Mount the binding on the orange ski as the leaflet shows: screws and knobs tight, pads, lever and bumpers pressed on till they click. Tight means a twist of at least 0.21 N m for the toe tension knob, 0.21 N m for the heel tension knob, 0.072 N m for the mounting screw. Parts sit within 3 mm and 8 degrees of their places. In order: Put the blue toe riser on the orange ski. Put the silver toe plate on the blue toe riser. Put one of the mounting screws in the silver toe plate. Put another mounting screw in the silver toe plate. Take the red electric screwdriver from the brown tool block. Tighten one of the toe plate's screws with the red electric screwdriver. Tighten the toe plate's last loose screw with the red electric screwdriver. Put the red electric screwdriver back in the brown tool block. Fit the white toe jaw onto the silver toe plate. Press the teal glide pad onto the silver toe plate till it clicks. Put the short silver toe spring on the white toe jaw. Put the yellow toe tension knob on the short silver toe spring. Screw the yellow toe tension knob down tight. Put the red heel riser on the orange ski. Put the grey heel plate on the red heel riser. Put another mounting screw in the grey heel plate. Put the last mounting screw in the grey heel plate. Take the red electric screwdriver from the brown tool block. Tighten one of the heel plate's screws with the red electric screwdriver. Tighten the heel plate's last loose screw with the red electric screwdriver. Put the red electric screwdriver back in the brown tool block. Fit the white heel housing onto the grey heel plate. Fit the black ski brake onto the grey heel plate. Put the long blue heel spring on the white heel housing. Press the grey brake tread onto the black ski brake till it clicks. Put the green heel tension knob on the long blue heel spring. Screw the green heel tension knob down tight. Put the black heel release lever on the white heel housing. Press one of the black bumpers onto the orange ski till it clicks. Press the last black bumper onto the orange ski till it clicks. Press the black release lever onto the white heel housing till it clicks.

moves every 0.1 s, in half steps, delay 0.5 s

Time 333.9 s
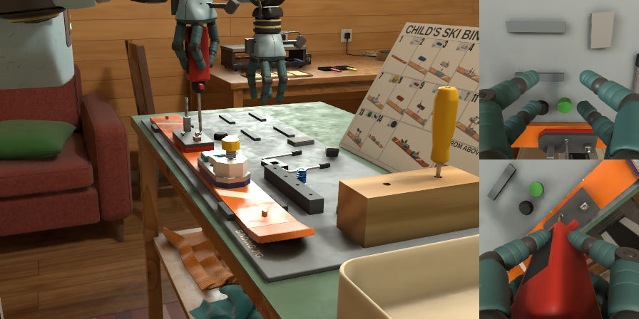C518 R480532517500600505460505409015t521485628i519516628m481517629r481481630e497485447 L516552535500600500534500406039t519528631i519472631m481472631r481528631e446495575

hold
hold
hold
hold
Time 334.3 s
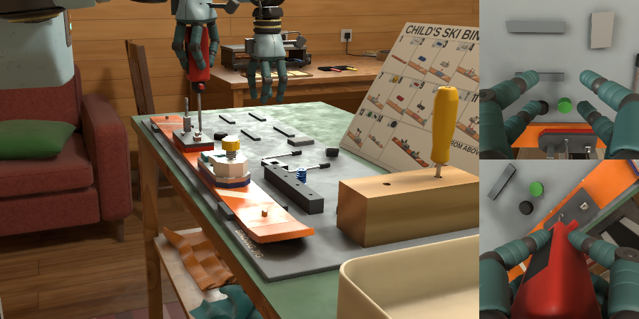C518 R480532517500600505460505409015t521485628i519516628m481517629r481481630e497485447 L516552535500600500534500406039t519528631i519472631m481472631r481528631e446495575

R501524504
hold
hold
R500524506
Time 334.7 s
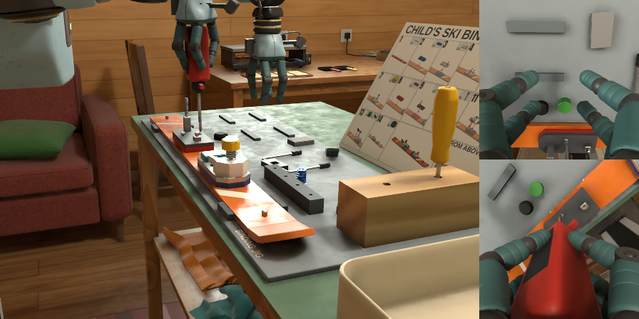C518 R480532517500600505460505409015t521485628i519516628m481517629r481481630e497485447 L516552535500600500534500406039t519528631i519472631m481472631r481528631e446495575

hold
hold
hold
hold
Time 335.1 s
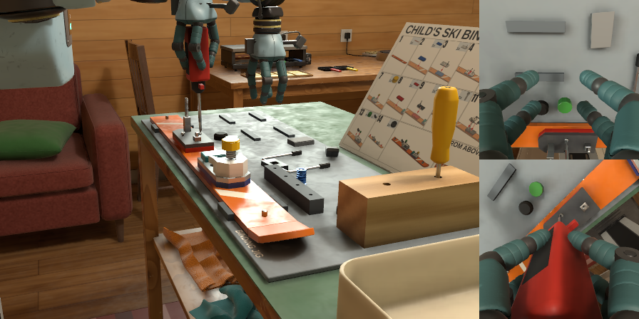C518 R480532517500600505460505409015t521485628i519516628m481517629r481481630e497485447 L516552535500600500534500406039t519528631i519472631m481472631r481528631e446495575

hold
hold
hold
hold
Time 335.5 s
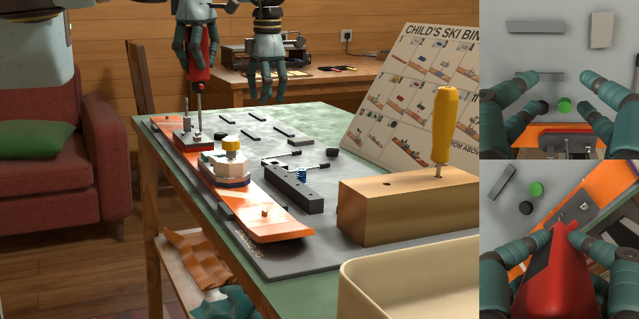C518 R480532517500600505460505409015t521485628i519516628m481517629r481481630e497485447 L516552535500600500534500406039t519528631i519472631m481472631r481528631e446495575

hold
hold
hold
R500518506499496502500
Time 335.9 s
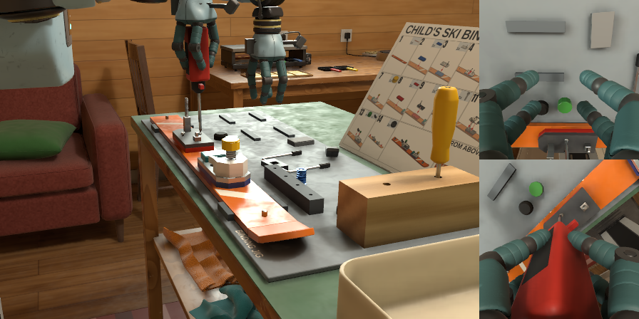C518 R480532517500600505460505409015t521485628i519516628m481517629r481481630e497485447 L516552535500600500534500406039t519528631i519472631m481472631r481528631e446495575

R500514506499490502500
R500508506499486502500
R500504506500486500500
R498504506500488500500
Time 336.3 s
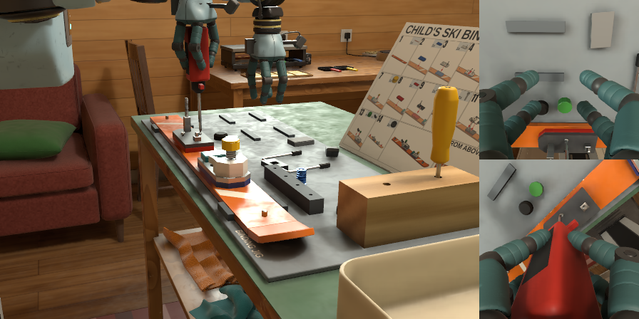C518 R480532517500600505460505409015t521485628i519516628m481517629r481481630e497485447 L516552535500600500534500406039t519528631i519472631m481472631r481528631e446495575

R498502506500494500500
R497496503500502500500
R499490504500508500500
R499484504500512500500
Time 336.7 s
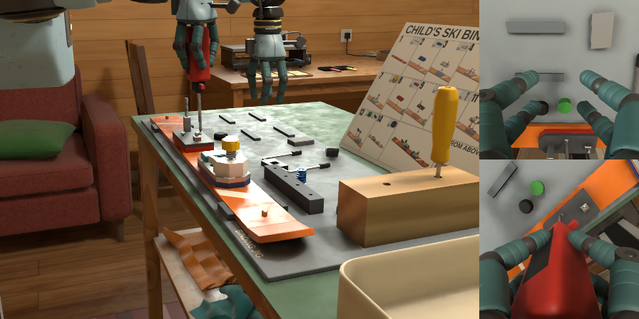C518 R480532517499600505465505407015t521485628i519516628m481517629r481481630e497485447 L516553535500600500534500406039t519528631i519472631m481472631r481528631e446495575

R499480504499514502500
R497484503
hold
R498496506500504500500
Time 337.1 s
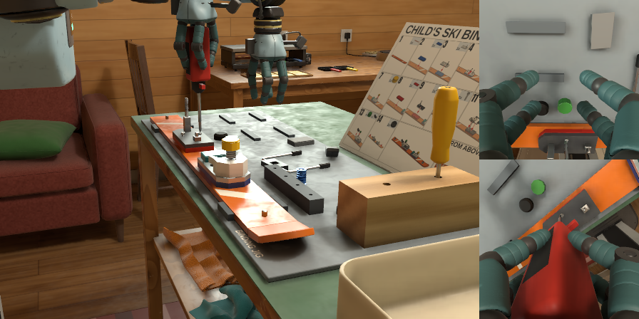C518 R480532517499600505466505406015t521485628i519516628m481517629r481481630e497485447 L516552535500600500534500406039t519528631i519472631m481472631r481528631e445495575

hold
hold
hold
R501504504497500503500
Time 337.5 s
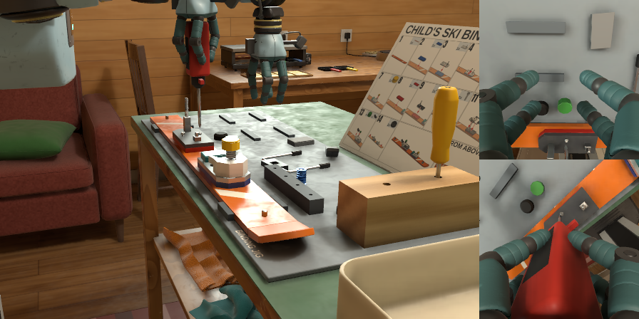C518 R480529517499600505460504408015t521485628i519516628m481517629r481481630e497483447 L516552535500600500534500406039t519528631i519472631m481472631r481528631e445495575

R500508506494500505500
R500512506
R500512506
R501510504498500501500
hold
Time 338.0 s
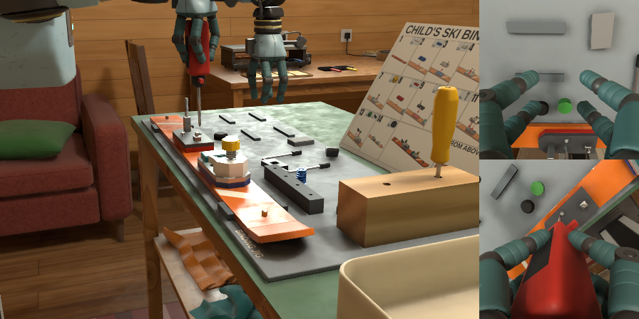C518 R480529517499600505459504409015t521485628i519516628m481517629r481481630e497483447 L516552535500600500534500406039t519528631i519472631m481472631r481528631e445495575

hold
hold
hold
R498504506
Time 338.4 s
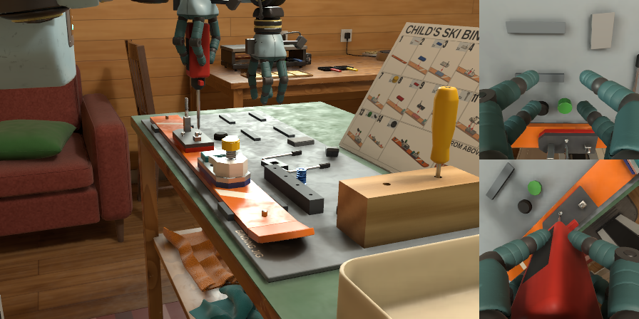C518 R480530517497600503459501409015t521485628i519516628m481517629r481481630e496484448 L516552535500600500534500406039t519528631i519472631m481472631r481528631e445495575

R499506504
R499510504
R499512504
R498512506
R498512506
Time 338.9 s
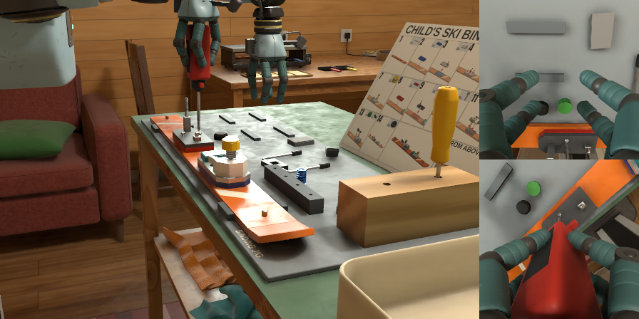C518 R480531517497600502459501409015t521485628i519516628m481517629r481481630e496484448 L516552535500600500534500406039t519528631i519472631m481472631r481528631e445495575

hold
hold
hold
R499510504
